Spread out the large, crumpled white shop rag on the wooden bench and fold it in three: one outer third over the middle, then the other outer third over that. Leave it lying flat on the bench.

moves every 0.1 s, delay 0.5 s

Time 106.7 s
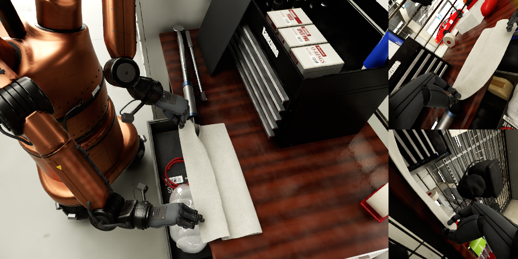C553 R504675311581558490557418492002t512528605i513547606m505536562r492534556e413613348 L493656370516599499402516508000t506461603i515460604m505462553r492463547e454563430

Rt500508499i500498499
Rt501511497i501493497m500500499r500500499
Rt502515495i502488495m500500497r500500497
Rt503519493i503484493
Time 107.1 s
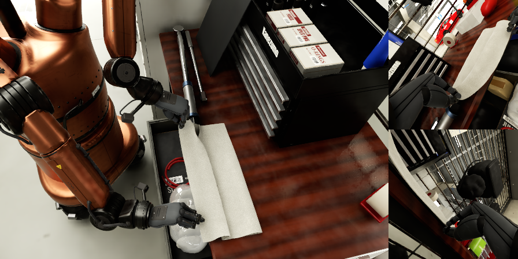C553 R504674311581558490557418492000t513530605i514544606m505536563r492534556e413613348 L493656370516599499402516508000t506461603i515460604m505462553r492463547e454563430

Rt502519493m500500497r500500498
Rm500500497r500500498
Rr500500498
Rm500500497r500500498
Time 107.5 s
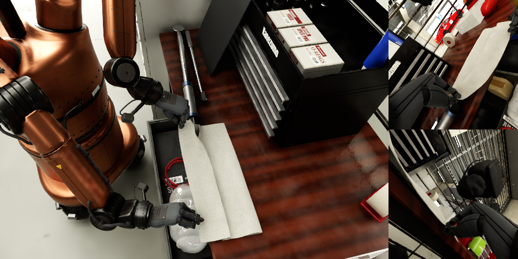C553 R504674311581558490557418492000t512532606i516541605m505536561r492534555e413613348 L493656370516599499402516508000t506461603i515460604m505462553r492463547e454563430

Rr500500498
Rm500500497r500500498
Rr500501498
R499500500499500499500t504516495i503486494r500500499
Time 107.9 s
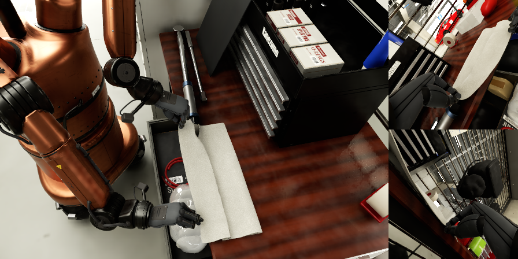C553 R504674311581558490557418492000t510533605i514541605m505537558r492534552e413613348 L493656370516599499402516508000t506461603i515460604m505462553r492463547e454563430

R499500500499500497500t503509497i501494497m500500503r500500502
R498501500500500496500t503498499i499506500m500500505r500499505
R498501499500500495500t503494499i499510500m500501506r500500506
R498502499499500495500t504493499i499511500m500500505
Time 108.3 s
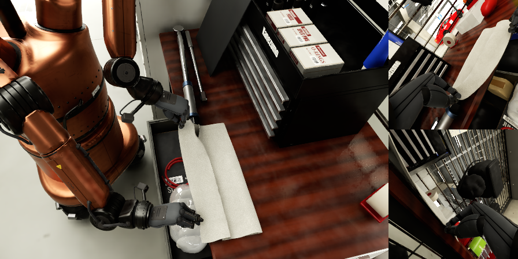C553 R504674311581558490557418492000t510533605i514541605m505537555r492534549e413613348 L493656370516599499402516508000t506461603i515460604m505462553r492463547e454563430

R499502500499500495500t502493499i499510500m500500502
R500501500500500496500t500493500i499507500m500500502r500500501
R501502500500500496500
R501501500499500496500
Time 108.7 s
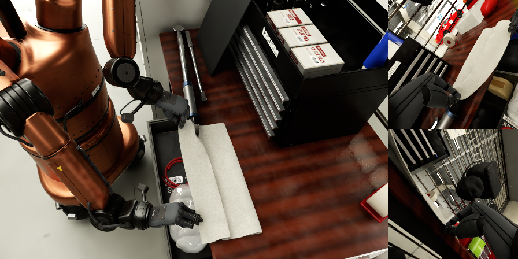C553 R503675311584553489553415493000t511531605i514546605m505537559r492534553e412616348 L493656370516599499402516508000t506461603i515460604m505462553r492463547e454563430

hold
hold
hold
hold
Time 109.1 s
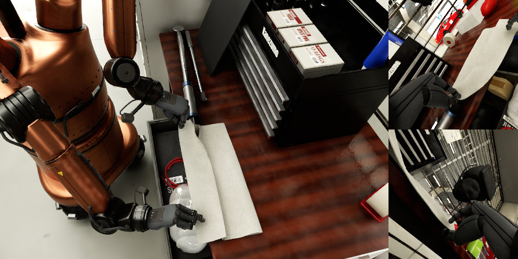C553 R503675310587548489548412494010t513523604i513556605m505537562r492534555e411622348 L493656370516599499402516508000t506461603i515460604m505462553r492463547e454563430

hold
hold
R499497500
R498494500
R497491500
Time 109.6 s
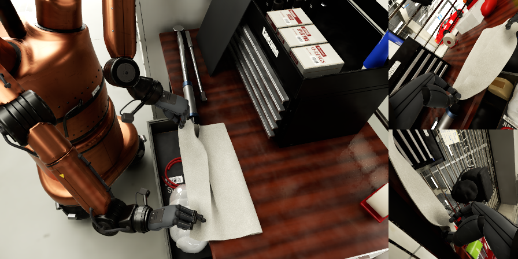C553 R504676310588546488545411494013t512522604i513557605m505537563r492534556e411623349 L493656370516599499402516508000t506461603i515460604m505462553r492463547e454563430

R496490499
R494490499
R493490499
R494490499
R495492499
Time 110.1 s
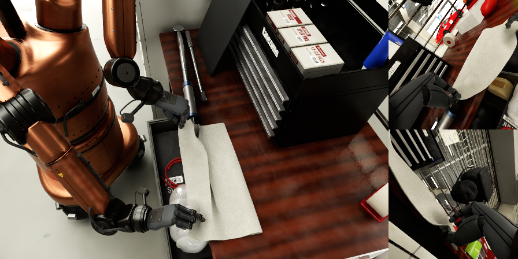C553 R503673310588546488545411494013t512522604i513557605m505537563r492534556e411620348 L493656370516599499402516508000t506461603i515460604m505462553r492463547e454563430

R496494499
R497495499
hold
hold
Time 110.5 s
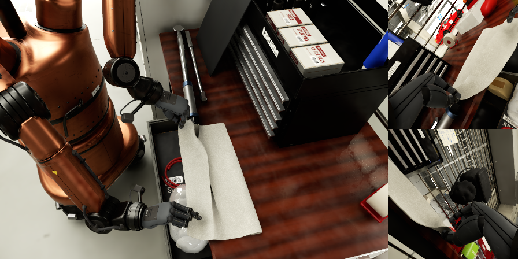C553 R500669310588546488545411494013t512522604i513557605m505537563r492534556e411613346 L493656370516599499402516508000t506461603i515460604m505462553r492463547e454563430

hold
hold
hold
hold
